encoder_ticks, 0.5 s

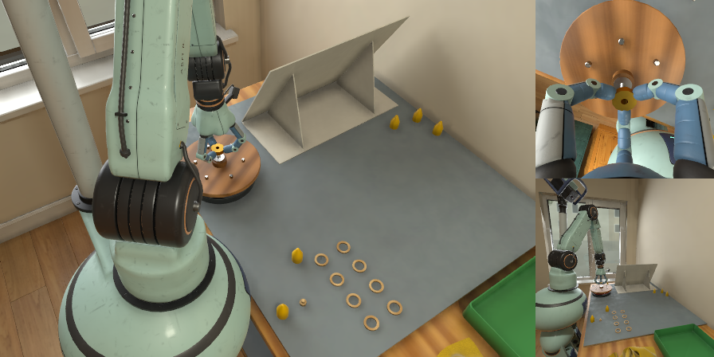R joints -51 27 134 -12 17 153, 213 273 104, 0 -1 -100, -1 -100 1, 24, tips 0 -21 132, 18 10 132, -17 9 131. Torso joints 321. Base. Camera -58 -399 844, 34 56 -76, 85 -53 -1
1463,2354,3577,1911,2239,3793,24,0,-21,132,18,10,132,-17,9,131,321,0,0,2048

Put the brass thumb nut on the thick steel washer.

1467,2367,3572,1932,2230,3768,9,0,-15,128,11,4,127,-11,5,128,321,0,0,2048
